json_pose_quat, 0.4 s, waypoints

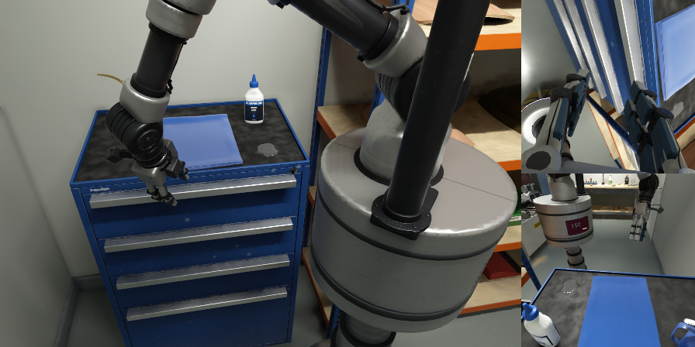R 471 173 292, 25 -44 -86, 18 -85 49, 54. Camera -89 638 824, 46 -68 -58, -83 -56 1
{"arm": {"position": [0.471, 0.173, 0.292], "rotation": [0.242, 0.957, 0.121, 0.101], "gripper": 0.054}}

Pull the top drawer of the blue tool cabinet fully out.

{"arm": {"position": [0.474, 0.134, 0.231], "rotation": [0.419, 0.867, 0.209, 0.171]}}
